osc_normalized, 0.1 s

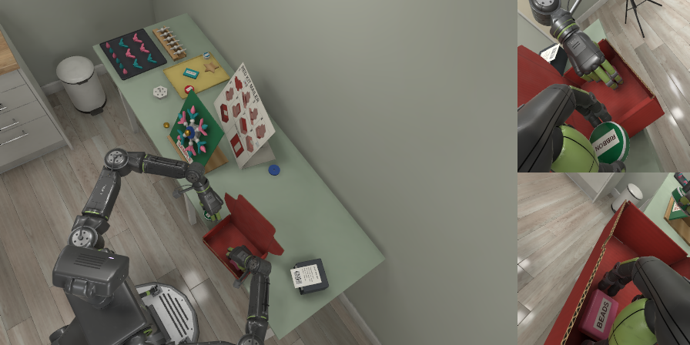R 485 -70 868, 0 0 -100, -15 99 0, 64, tips 15 7 124, 24 86 126, 6 86 125, -10 40 62, -21 40 57. L 483 142 982, 0 0 -100, -11 99 0, 48, tips 16 -14 124, 24 -76 125, 6 -78 125, -10 -43 56, -22 -42 51. Base. Camera 207 -362 2444, 34 33 -88, 82 -57 10

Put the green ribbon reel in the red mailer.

[0.000, 0.000, 0.000, 0.000, 0.000, 0.000, -0.35, 0.000, 0.000, 0.000, 0.000, 0.000, 0.000, 0.000, 0.000, 0.000, 0.000, 0.000, 0.006, 0.000, 0.000, 0.000, 0.000, 0.000, 0.000, 0.000, 0.000, 0.000, 0.30, 0.000, 0.000, 0.000, 0.000, 0.000, 0.000, 0.000, 0.000, 0.000, 0.000, 0.000, 0.000, 0.000, 0.000, 0.000, 0.000, 0.000, 0.000]
